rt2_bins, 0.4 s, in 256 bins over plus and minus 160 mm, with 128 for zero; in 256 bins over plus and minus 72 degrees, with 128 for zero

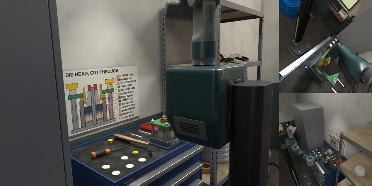R 413 -381 170, 0 0 -100, -30 95 1, 12, tips 15 28 124, 15 65 125, 6 45 63, -10 43 56, -22 41 51. Base. Camera -296 634 496, 69 -70 -16, -72 -70 -4

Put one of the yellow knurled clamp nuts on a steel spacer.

0 127 127 124 128 127 128 255 128 128 128 128 128 128 128 128 128 128 128 128 128 128 128 128 128 128
